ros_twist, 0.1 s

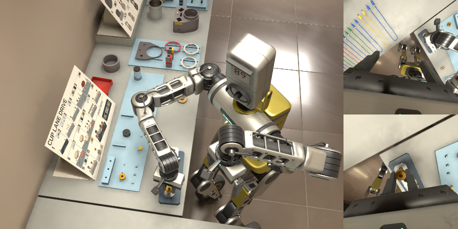R 400 30 103, 1 0 -100, 61 -79 0, 26. L 331 231 474, 0 0 -100, 0 -100 0, 110. Base. Camera 714 584 1482, -30 -50 -81, -85 52 -1

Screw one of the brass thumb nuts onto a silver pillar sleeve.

right_twist: {linear: {x: 0.002, y: 0.000, z: -0.021}, angular: {x: 0.02, y: 0.12, z: -0.08}}
right_gripper: {position: 0.001}
left_twist: {linear: {x: 0.000, y: 0.000, z: 0.000}, angular: {x: 0.00, y: 0.00, z: 0.00}}
left_gripper: {position: 0.110}
cmd_vel: {linear: {x: 0.000, y: 0.000}, angular: {z: 0.00}}
